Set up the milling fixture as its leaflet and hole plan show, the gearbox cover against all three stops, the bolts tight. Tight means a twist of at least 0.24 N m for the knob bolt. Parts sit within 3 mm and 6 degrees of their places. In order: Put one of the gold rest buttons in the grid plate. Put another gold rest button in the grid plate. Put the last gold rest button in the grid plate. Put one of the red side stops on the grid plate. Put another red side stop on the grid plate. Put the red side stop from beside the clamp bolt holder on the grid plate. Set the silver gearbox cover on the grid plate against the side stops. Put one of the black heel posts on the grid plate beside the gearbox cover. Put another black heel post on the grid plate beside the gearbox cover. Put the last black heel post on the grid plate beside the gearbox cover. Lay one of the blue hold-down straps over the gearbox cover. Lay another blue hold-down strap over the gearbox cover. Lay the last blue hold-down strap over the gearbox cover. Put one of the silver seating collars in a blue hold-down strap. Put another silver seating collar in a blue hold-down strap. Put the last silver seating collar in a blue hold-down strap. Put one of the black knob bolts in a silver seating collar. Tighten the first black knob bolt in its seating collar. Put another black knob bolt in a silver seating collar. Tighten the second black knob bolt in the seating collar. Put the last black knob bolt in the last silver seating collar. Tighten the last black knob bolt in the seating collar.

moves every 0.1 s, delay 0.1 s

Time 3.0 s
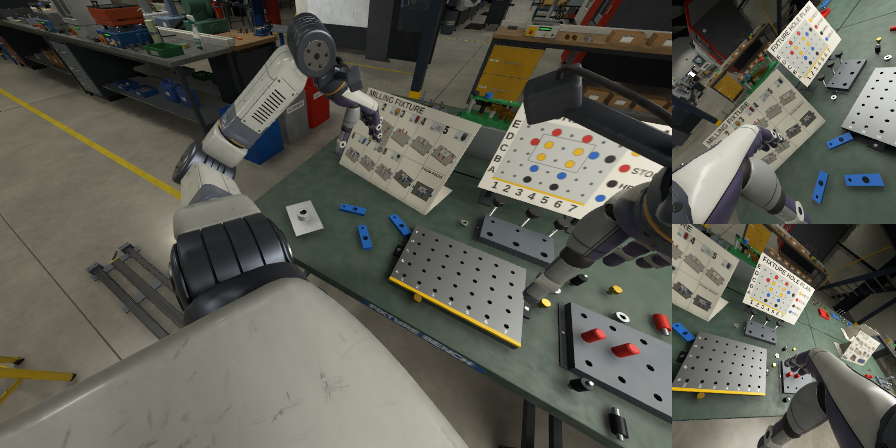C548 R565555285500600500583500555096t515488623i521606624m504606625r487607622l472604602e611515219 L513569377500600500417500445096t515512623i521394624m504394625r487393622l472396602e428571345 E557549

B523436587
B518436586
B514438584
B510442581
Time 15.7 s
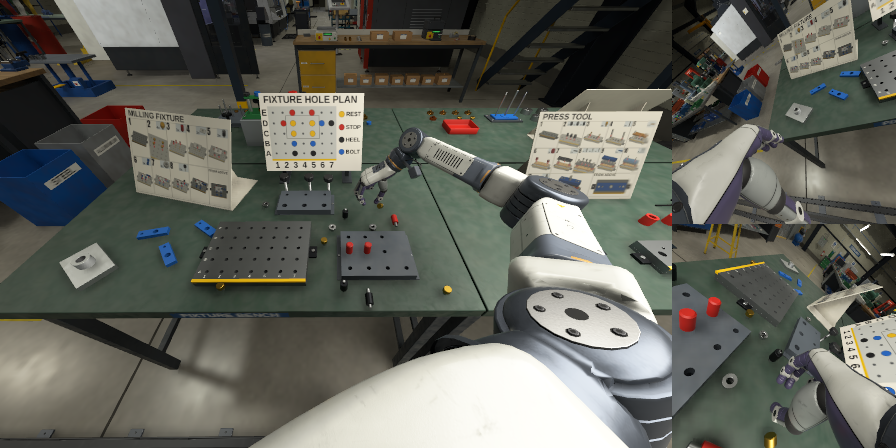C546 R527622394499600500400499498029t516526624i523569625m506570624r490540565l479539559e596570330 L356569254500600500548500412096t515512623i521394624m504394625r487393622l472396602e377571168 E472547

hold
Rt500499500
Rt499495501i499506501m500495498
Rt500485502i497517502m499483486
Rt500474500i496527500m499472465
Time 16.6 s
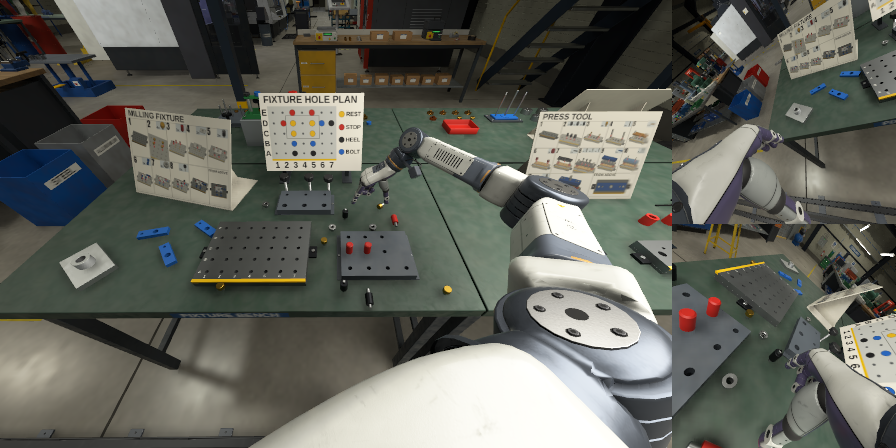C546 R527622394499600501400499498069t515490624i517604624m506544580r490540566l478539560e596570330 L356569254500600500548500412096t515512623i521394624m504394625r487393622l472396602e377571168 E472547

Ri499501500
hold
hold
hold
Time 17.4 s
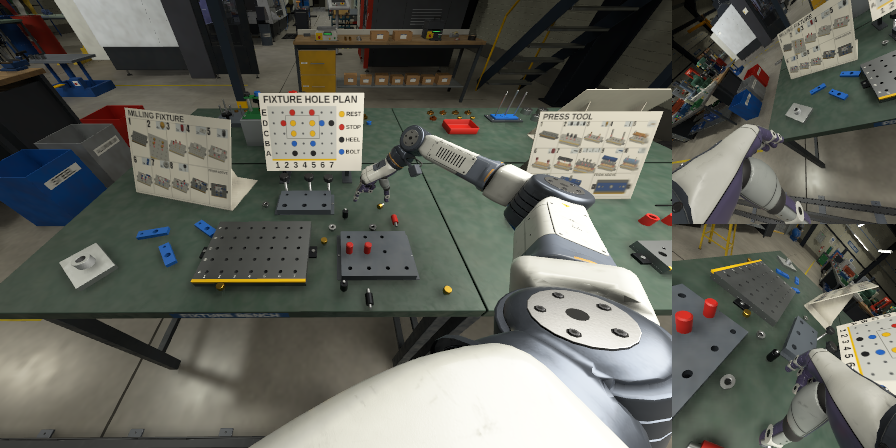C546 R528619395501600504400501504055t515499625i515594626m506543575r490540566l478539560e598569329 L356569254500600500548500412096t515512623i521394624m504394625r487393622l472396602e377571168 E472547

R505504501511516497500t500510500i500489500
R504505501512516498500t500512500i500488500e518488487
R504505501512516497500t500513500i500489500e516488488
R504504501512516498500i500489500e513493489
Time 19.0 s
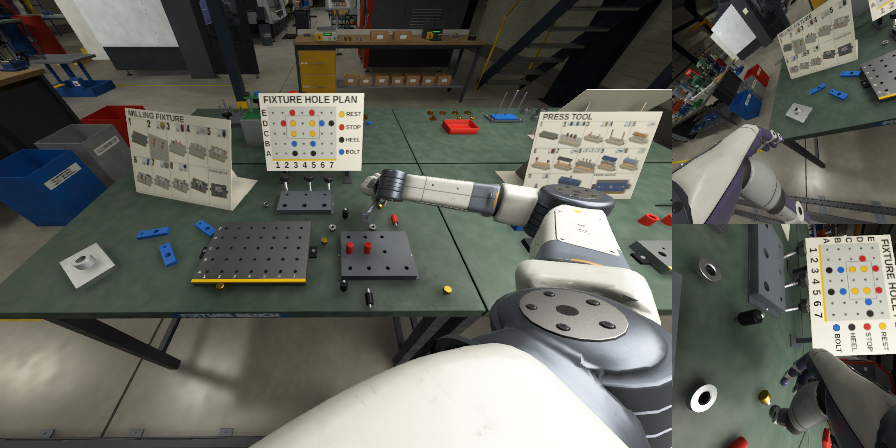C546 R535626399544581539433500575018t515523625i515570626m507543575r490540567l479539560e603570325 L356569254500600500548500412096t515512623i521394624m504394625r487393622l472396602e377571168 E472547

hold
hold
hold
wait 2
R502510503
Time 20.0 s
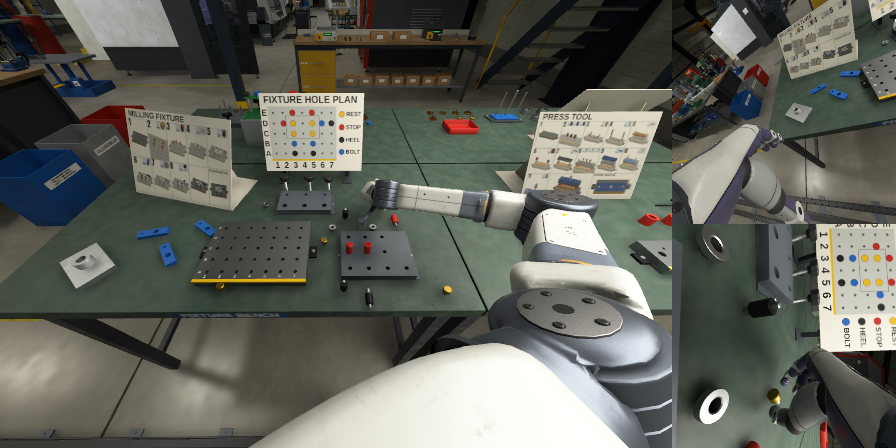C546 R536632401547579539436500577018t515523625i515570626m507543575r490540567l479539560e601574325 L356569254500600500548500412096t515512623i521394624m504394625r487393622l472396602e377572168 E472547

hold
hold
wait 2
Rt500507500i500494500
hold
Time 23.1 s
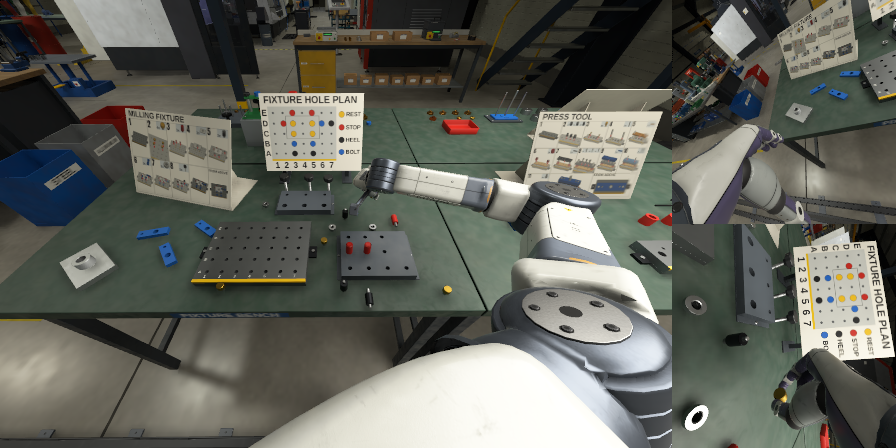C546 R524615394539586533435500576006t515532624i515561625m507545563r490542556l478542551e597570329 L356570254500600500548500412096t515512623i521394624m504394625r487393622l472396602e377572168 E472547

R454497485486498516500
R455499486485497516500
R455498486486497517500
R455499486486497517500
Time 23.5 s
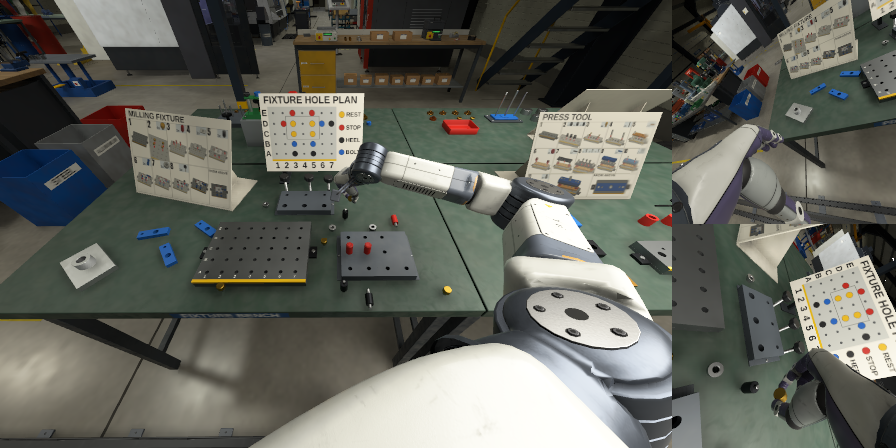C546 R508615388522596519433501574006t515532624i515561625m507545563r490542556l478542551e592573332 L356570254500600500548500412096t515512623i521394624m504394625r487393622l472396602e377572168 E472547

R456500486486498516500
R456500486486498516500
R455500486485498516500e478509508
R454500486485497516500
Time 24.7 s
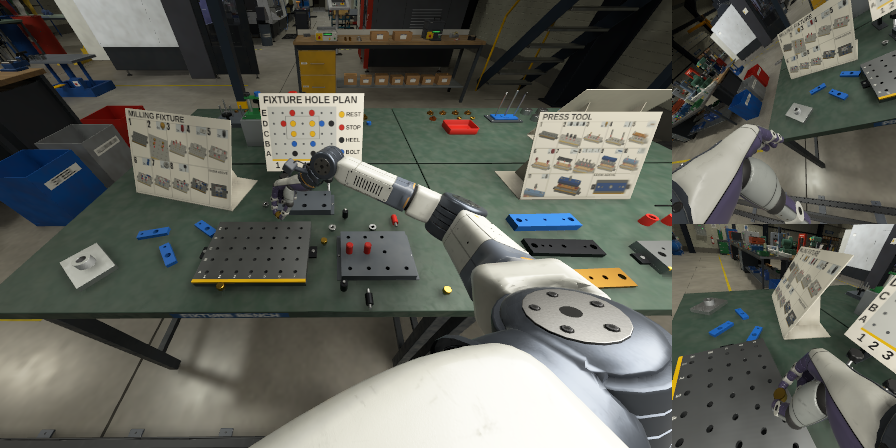C546 R454615369466585459425501566006t515532624i515561625m507545563r490542556l478542551e563588338 L356570254500600500548500412096t515512623i521394624m504394625r487393622l472396602e377572168 E472547

R455505486485498514500
R461514488487498512500
R469524490489499510500
R482528494
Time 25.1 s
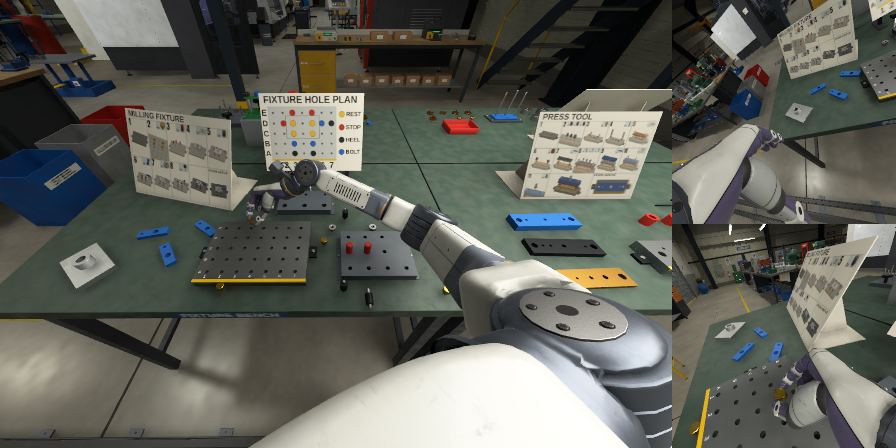C546 R437616363454568443423501563006t515532624i515561625m507545563r490542556l478542551e550594336 L356570254500600500548500412096t515512623i521394624m504394625r487393622l472396602e377571168 E472547

R493524497498500503500
R499514499500500501500
hold
hold
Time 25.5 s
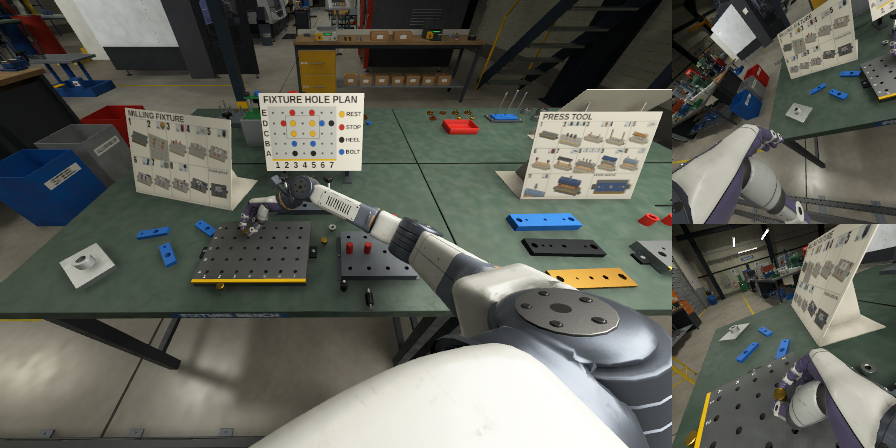C546 R432625361450562439422500563006t515532624i515561625m507545563r490542556l478542551e545600332 L356569254500600500548500412096t515512623i521394624m504394625r487393622l472396602e377571168 E472547

hold
hold
R499500500502500500500
R499501500504500501500
R499501500504500501500
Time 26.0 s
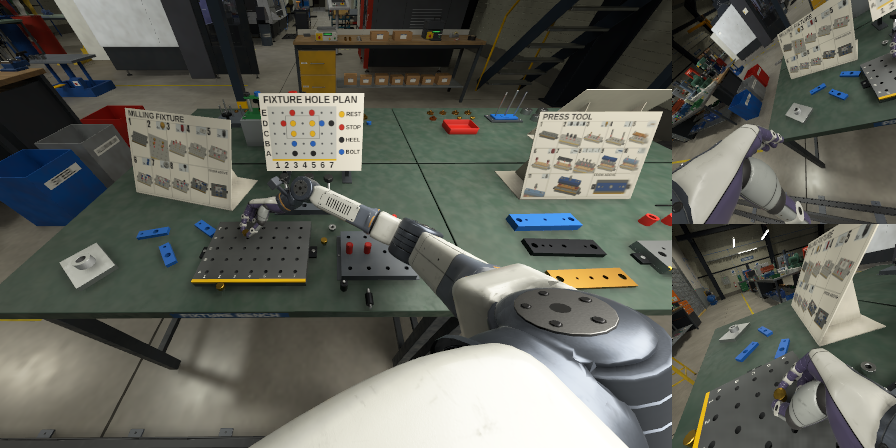C546 R432625361450563440422499563006t515532624i515561625m507545563r490542556l478542551e545600332 L356569254500600500548500412096t515512623i521394624m504394625r487393622l472396602e377572168 E472547

R500503500
R500504500
R500506500
R500507500
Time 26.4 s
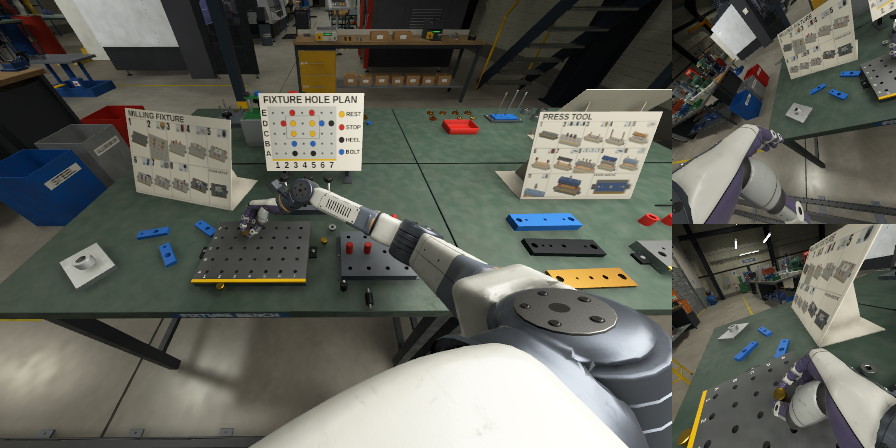C546 R432626361450564442422497563006t515532624i515561625m507545563r490542556l478542551e545601332 L356569254500600500548500412096t515512623i521394624m504394625r487393622l472396602e377572168 E472547

R500507500
hold
hold
hold
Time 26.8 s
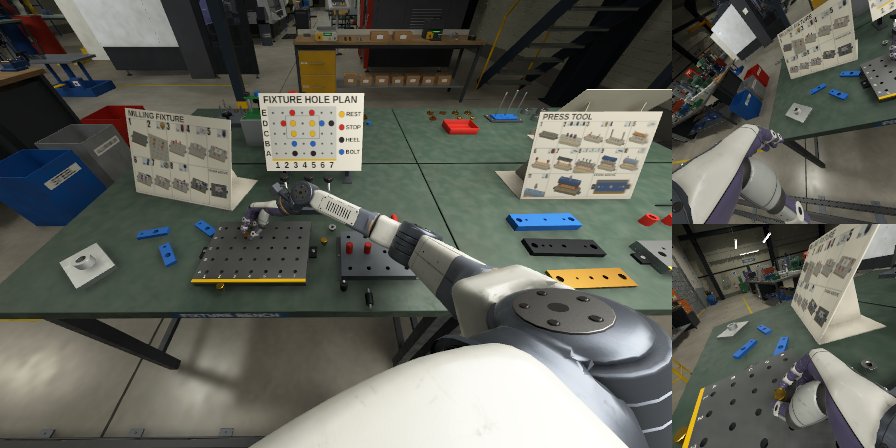C546 R432628361450564442422497563006t515532624i515561625m507545563r490542556l478542551e545602331 L356570254500600500548500412096t515512623i521394624m504394625r487393622l472396602e377572168 E472547

Rt501509498i501492498r500501500
Rt500503499i500497499r500501500
Rt500499500i500501500r500499500
Rt500497500i500503500r500499500
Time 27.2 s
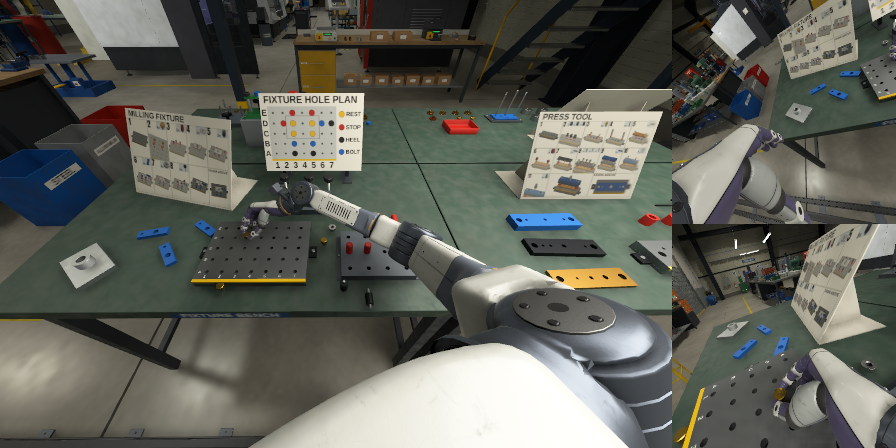C546 R432628361450564442422497563007t515531624i515562626m507545563r490543556l478542551e545602331 L356569254500600500548500412096t515512623i521394624m504394625r487393622l472396602e377572168 E472547

Rt500495500i500505500
Rt500490500i500510500m500500502r500499504l500498504
Rt500492500i500508500m500499507l500499503
R500501500t500495500m499498508r500499507l501498506
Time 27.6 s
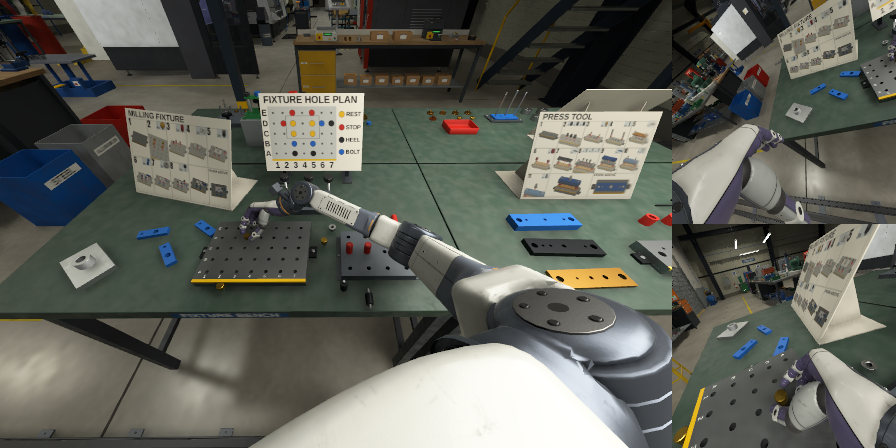C546 R432628361450564442422497563018t515524625i515570626m507545564r490541558l478541552e545602331 L356569254500600500548500412096t515512623i521394624m504394625r487393622l472396602e377572168 E472547

Rt500499500m499499507l501499502
Rm499500505r500499504l500500502
Rm500500502r500500502l500500502
Rm500501502r500500502l500500503
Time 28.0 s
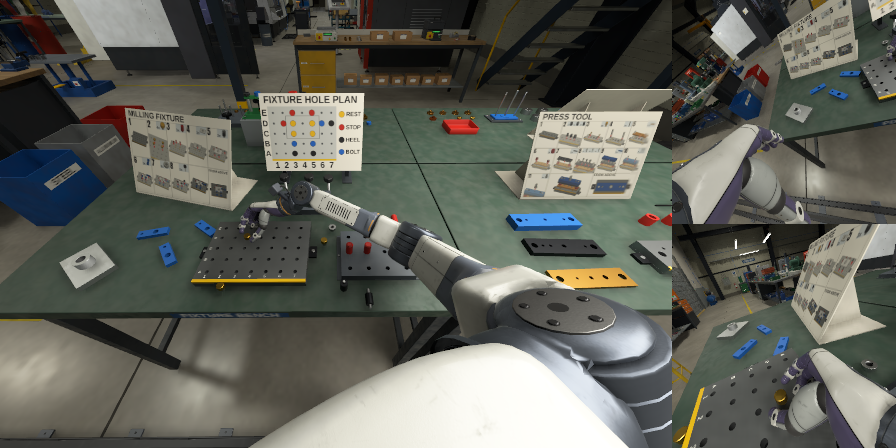C546 R432628361450564442422497563022t515521625i515573626m506543573r490540564l478540556e545602331 L356569254500600500548500412096t515512623i521394624m504394625r487393622l472396602e377572168 E472547

R500499500r500500502l500500502
R501493499502499499500l500500502
R502487497504497497500l501500501
R500487490508493495500
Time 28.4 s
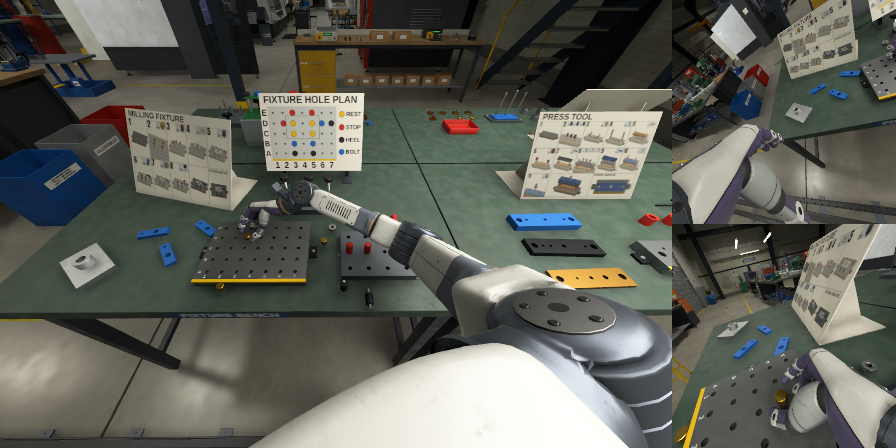C546 R432627361451565442422496562022t515521625i515573626m506544574r490540566l478540559e545602331 L356570254500600500548500412096t515512623i521394624m504394625r487393622l472396602e377572168 E472547

R496491481511490493500
R493496475513488492500l500499500
R492496473513488492500
R493498473513488492500e493486508
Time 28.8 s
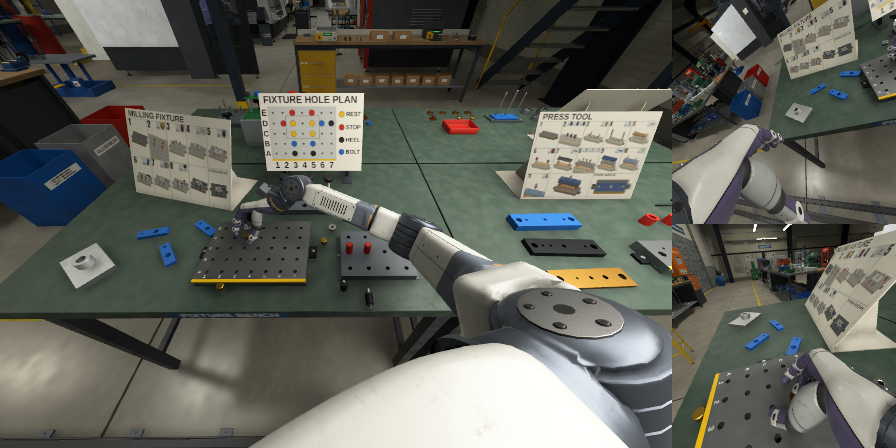C546 R431624354464577447414495551022t515521625i515573626m506544574r490540566l479539559e545598334 L356569254500600500548500412096t515512623i521394624m504394625r487393622l472396602e377572168 E472547

R492497472514488492500e491486508
R493497473514488492500
R493497472514488492500
R493497472514488494500
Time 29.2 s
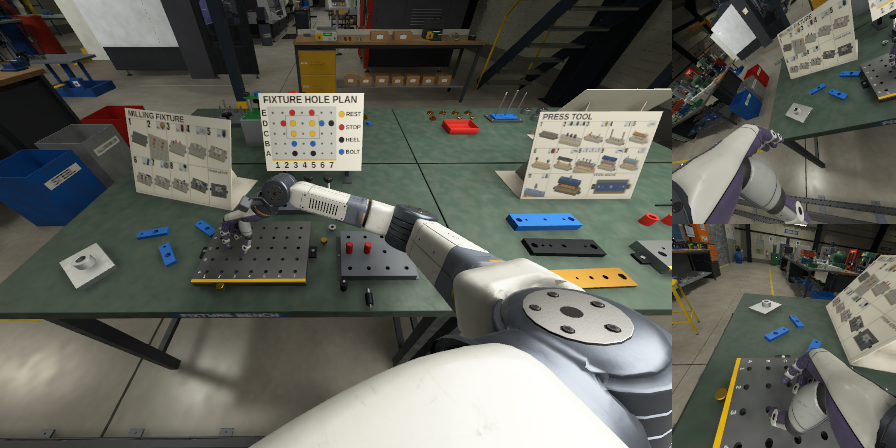C546 R429624344480588458407496537022t515521625i515573626m506544574r490540566l478539559e542593336 L356569254500600500548500412096t515512623i521394624m504394625r487393622l472396602e377571168 E472547

R493498471515487495500
R493498472515488496500
R493497472515488496500
R493497471515488497500
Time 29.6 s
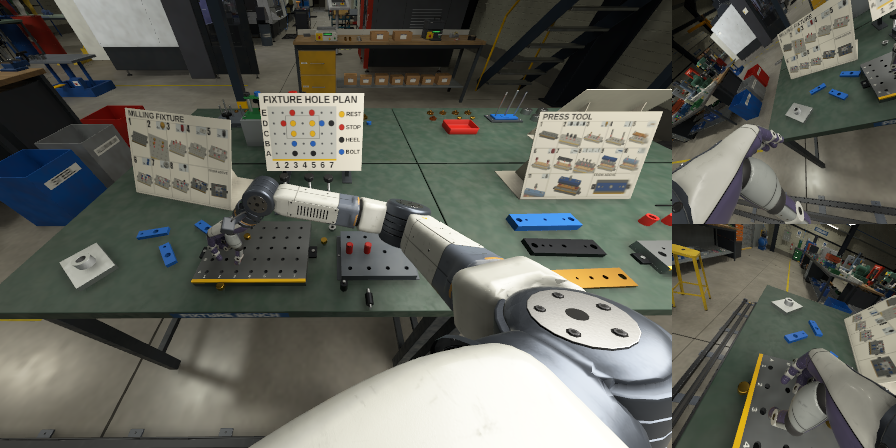C546 R427623334491596474402497521022t515521625i515573626m506544574r490540566l478539559e537590337 L356569254500600500548500412096t515512623i521394624m504394625r487393622l472396602e377571168 E472547

R494498472515488497500
R494499474514489497500
R495499477512490497500
R497499482509492498500
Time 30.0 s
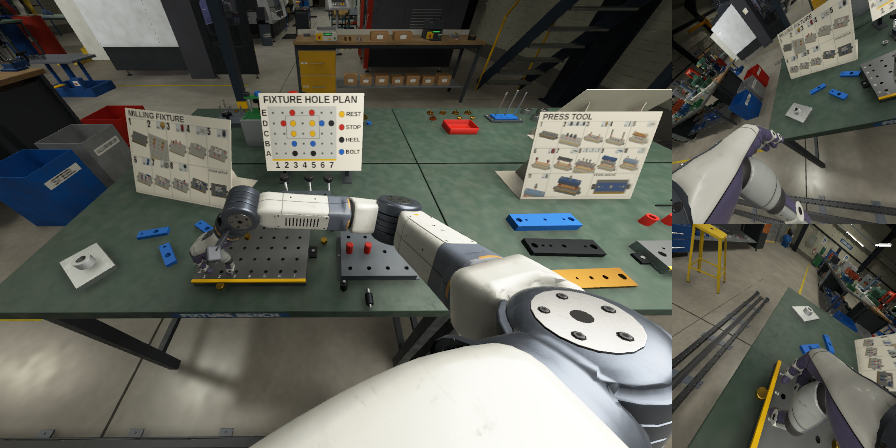C546 R425623324498600492400498505022t515521625i515573626m506544574r490540566l478539559e532587338 L356569254500600500548500412096t515512623i521394624m504394625r487393622l472396602e377571168 E472547

R498499488507495498500
R499499494
R499500498501499500500
hold
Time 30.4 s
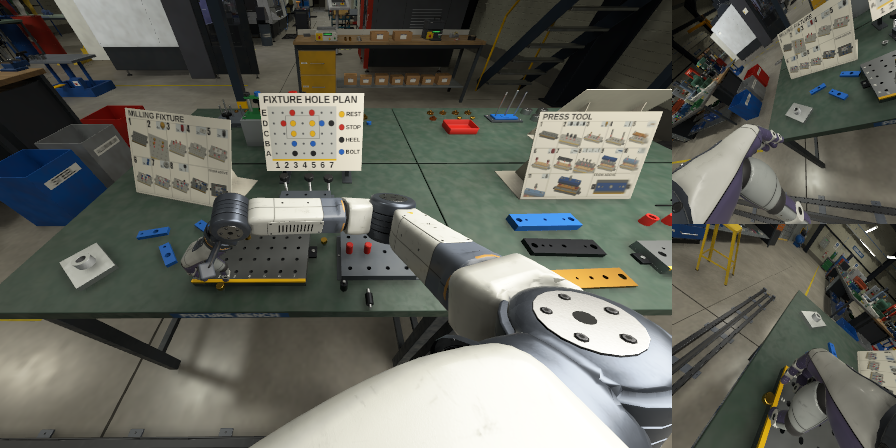C546 R425622320500600500400500499022t515521625i515573626m506544574r490540566l478539559e529586338 L356569254500600500548500412096t515512623i521394624m504394625r487393622l472396602e377571168 E472547

hold
hold
R499505499
R498510498500500499500
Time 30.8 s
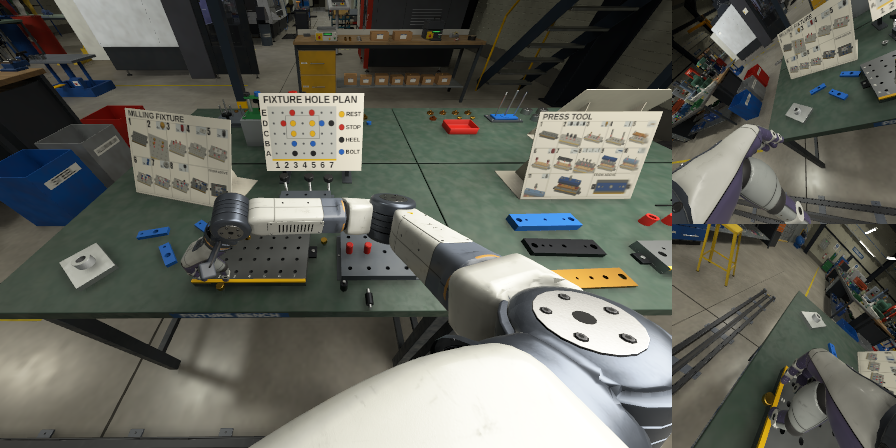C546 R425622320499600500400499498022t515521625i515573626m506544574r490540566l478539559e529586338 L356569254500600500548500412096t515512623i521394624m504394625r487393622l472396602e377571168 E472547

R498516497
R499519499
R500520500
R500516500
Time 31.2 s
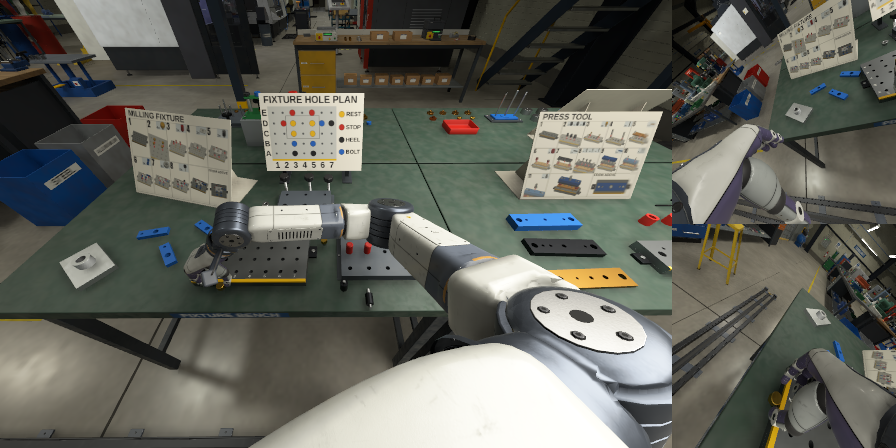C546 R424628320500600500400500498022t515521625i515573626m506544574r490540566l478539559e529588336 L356569254500600500548500412096t515512623i521394624m504394625r487393622l472396602e377571168 E472547

R500510500
hold
hold
hold
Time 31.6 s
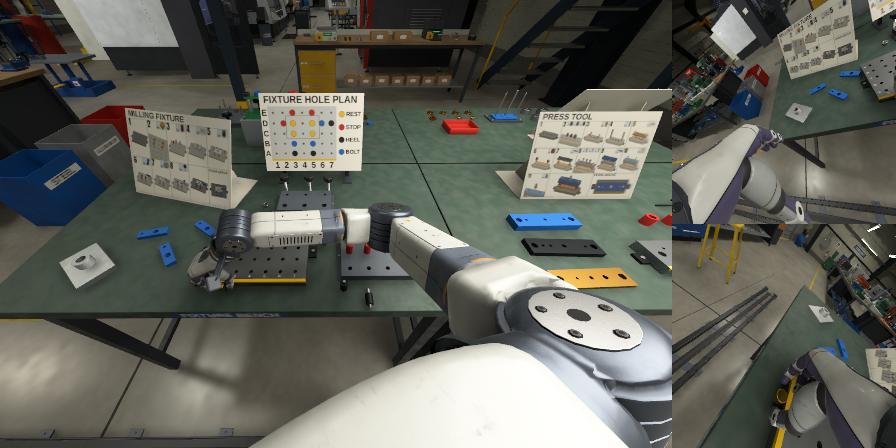C546 R424632320500600500400500498022t515521625i515573626m506544574r490540566l478539559e529590335 L356569254500600500548500412096t515512623i521394624m504394625r487393622l472396602e377571168 E472547

hold
Rt500513500i500488500
hold
Rt500506500i500493500
Rt501506498i501494498m500500499r500500499
Rt501510497i501490497m500500497r500500497l501501498
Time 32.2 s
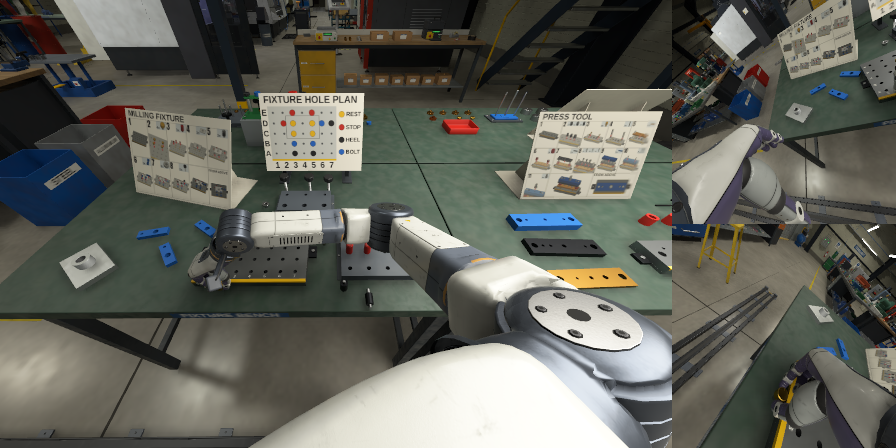C546 R424632320500600500400500498008t515531625i515563626m506544574r490540566l478539559e529590335 L356569254500600500548500412096t515512623i521394624m504394625r487393622l472396602e377571168 E472547

Rt501513496i501489496
Rm500500497r500500497l501501497
Rt501511497m500500497r500500497
Rm500500497r500500497l500500498
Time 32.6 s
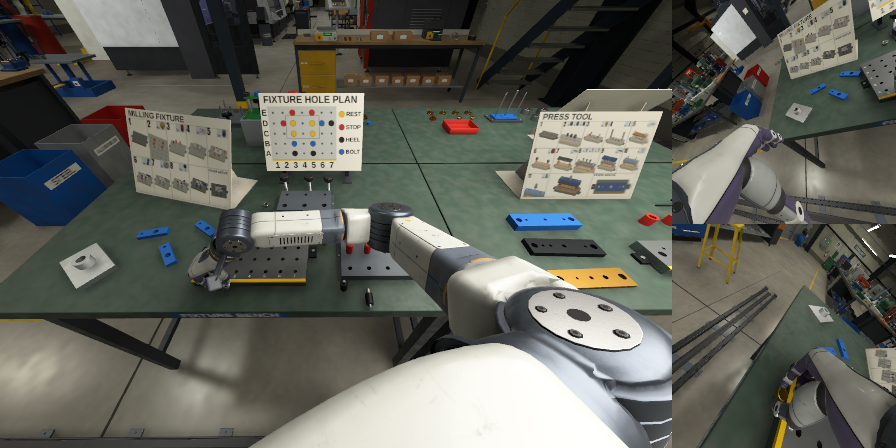C546 R424632320500600500400500498006t515532624i515562625m506544571r490540563l479540557e529590335 L356569254500600500548500412096t515512623i521394624m504394625r487393622l472396602e377571168 E472547

Rm500500497r500500497l500500498
R500498500
R500496500m500500497r500501497l500501498
R500492500e499493503
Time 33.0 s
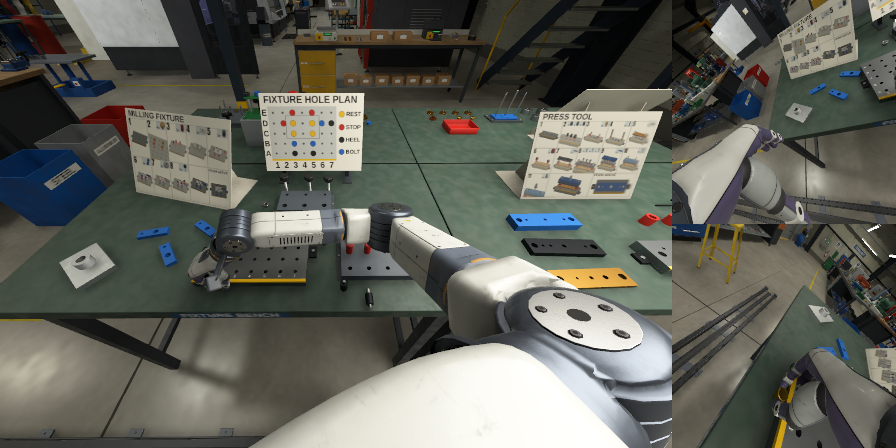C546 R424632320500600500400500498006t515532624i515562625m506544568r490540560l479540554e529590335 L356569254500600500548500412096t515512623i521394624m504394625r487393622l472396602e377571168 E472547

R500490500
R500491500m500500497r500501498l500501498
hold
hold
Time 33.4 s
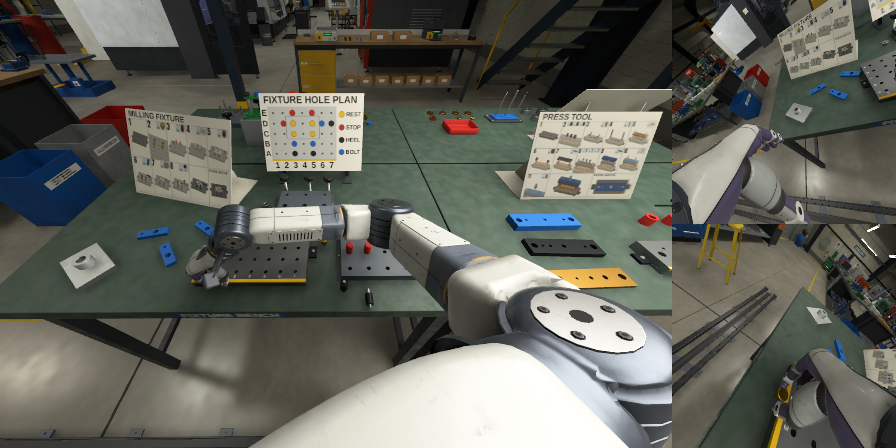C546 R424629320500600500400500498006t515532624i515562625m506544565r490541558l478541553e529588336 L356570254500600500548500412096t515512623i521394624m504394625r487393622l472396602e377572168 E472547

Rm500501499r500501499
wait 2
R500488503
R502477508
R506473524
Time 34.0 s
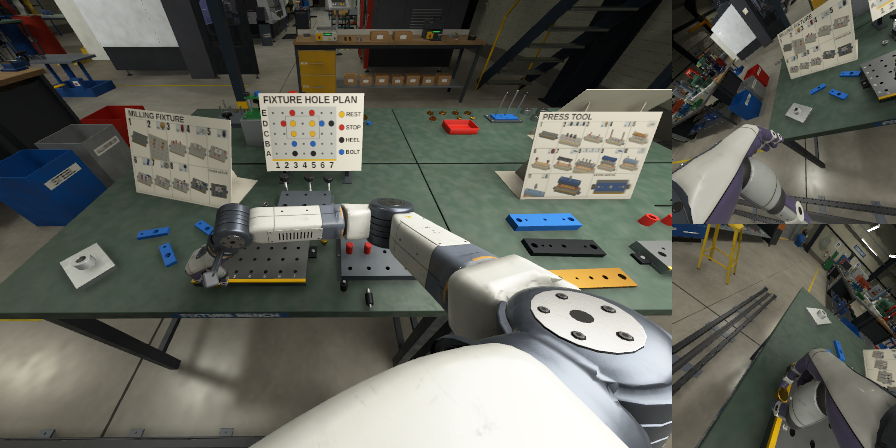C546 R424628320500600500400500498007t515532624i515562625m506545563r490542556l478542551e529588337 L356570254500600500548500412096t515512623i521394624m504394625r487393622l472396602e377572168 E472547

R511481540
R514490553
R515496555
R514501551
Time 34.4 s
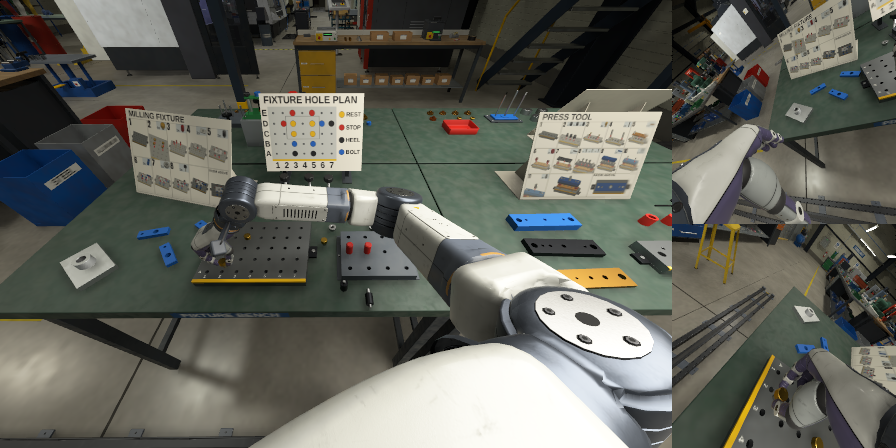C546 R427620333500600500400500498007t515532624i515562625m506545563r490542556l478542551e532583340 L356570254500600500548500412096t515512623i521394624m504394625r487393622l472396602e377572168 E472547

R512504544500500501500
R507510528
R503514513
R501511503
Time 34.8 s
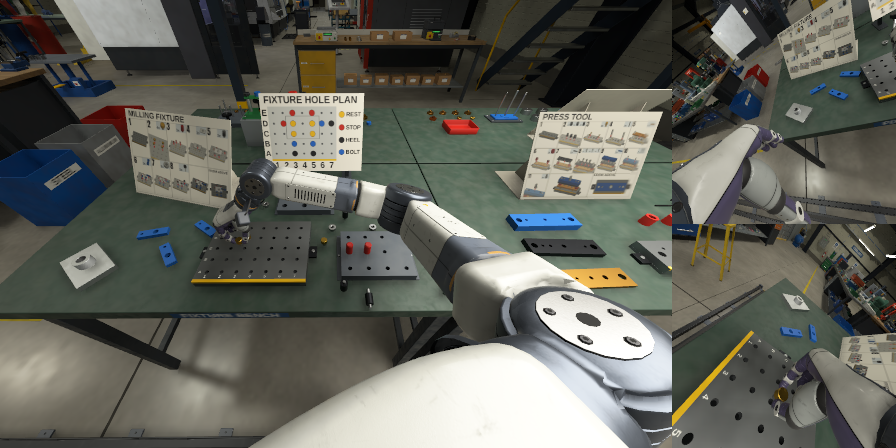C546 R432622350499600500400499498007t515532624i515562625m506545563r490542556l478542551e536583340 L356570254500600500548500412096t515512623i521394624m504394625r487393622l472396602e377572168 E472547

hold
hold
R500500499
hold
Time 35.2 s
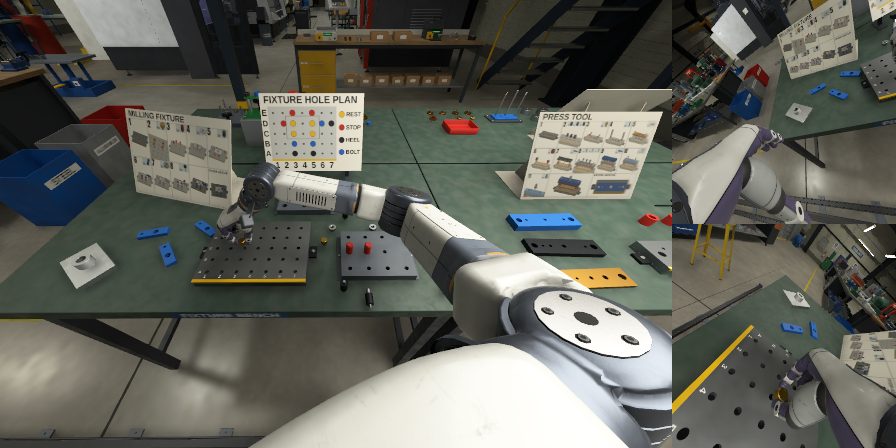C546 R432624350499600500400499498007t515532624i515562625m506545563r490542556l478542551e537583340 L356570254500600500548500412096t515512623i521394624m504394625r487393622l472396602e377572168 E472547

hold
R500501499503500502500
R500502497505500504500
R500504497505500503500
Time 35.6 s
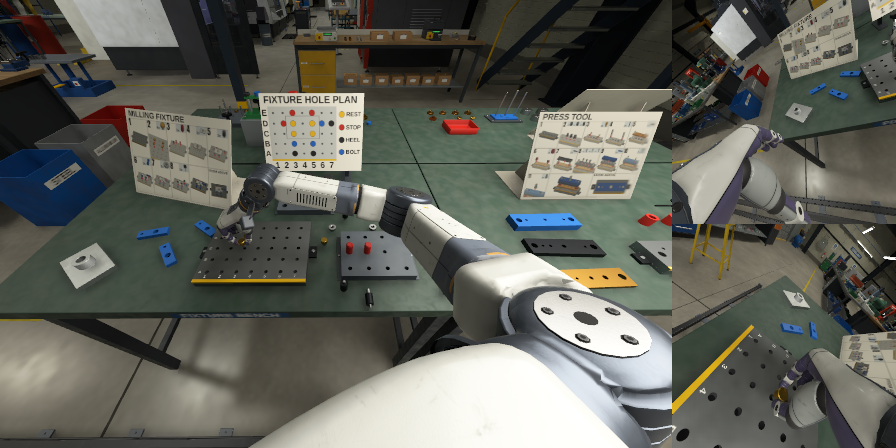C546 R432624350498600502400498498007t515532624i515562625m506545563r490542556l478542551e537584340 L356570254500600500548500412096t515512623i521394624m504394625r487393622l472396602e377572168 E472547

R500505498
R500506499e501500500
R500507500e501500500
R500508500e501501500
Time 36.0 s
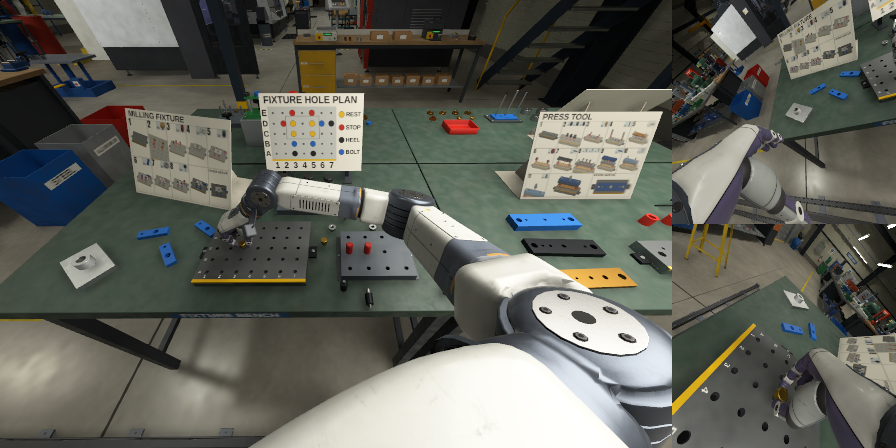C546 R432626349496600505400496498007t515532624i515562625m506545563r490542556l478542551e539585340 L356570254500600500548500412096t515512623i521394624m504394625r487393622l472396602e377572168 E472547

R500508500
R500506500
R500502500
hold
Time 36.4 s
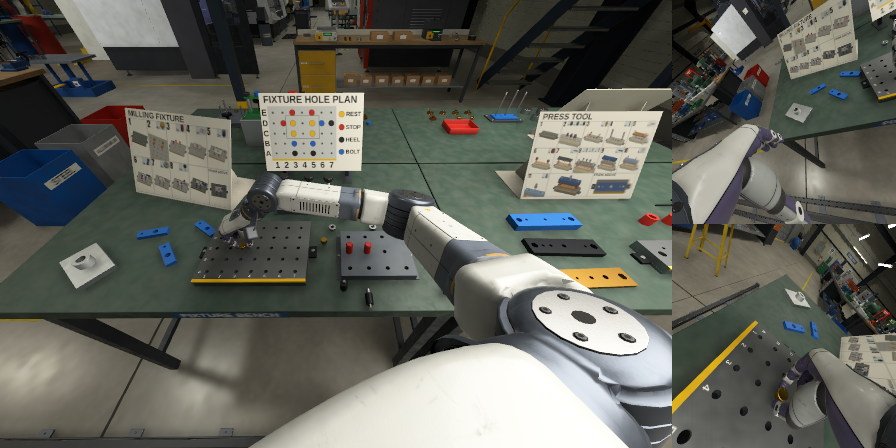C546 R432628350496600505400496498006t515532624i515562625m506545563r490542556l478542551e539585340 L356569254500600500548500412096t515512623i521394624m504394625r487393622l472396602e377571168 E472547

hold
Rt501508498i501493499
Rt500503499i500498499
Rt500499500i500501500
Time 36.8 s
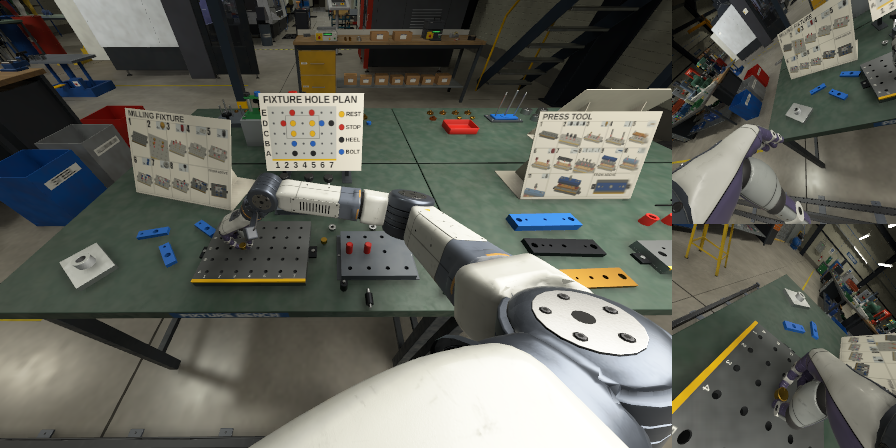C546 R432628350496600505400496498007t515532624i515563625m506545563r490542556l478542551e539585340 L356569254500600500548500412096t515512623i521394624m504394625r487393622l472396602e377571168 E472547

Rt500496500i500503499
Rt500496500i500503500
hold
Rt500496500i500500501
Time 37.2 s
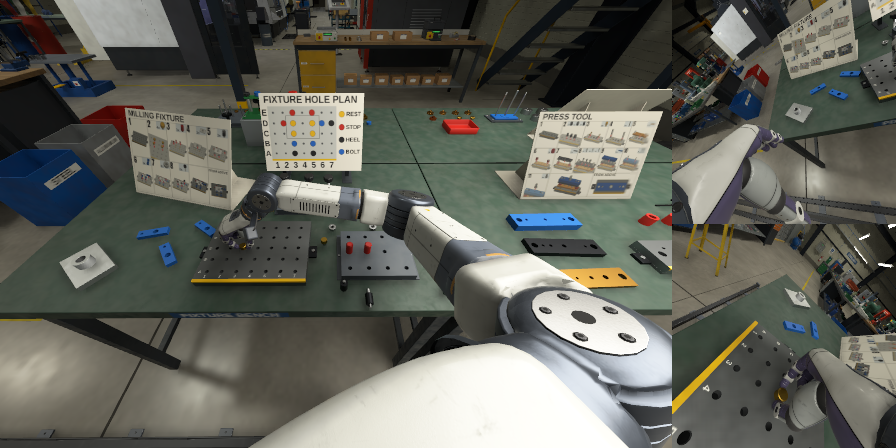C546 R432628350496600505400496498010t514530624i515566625m506545563r490542556l478542551e539585340 L356569254500600500548500412096t515512623i521394624m504394625r487393622l472396602e377571168 E472547

Rt500496501i500499500
R500500500
R500491500t501496501
R500480501
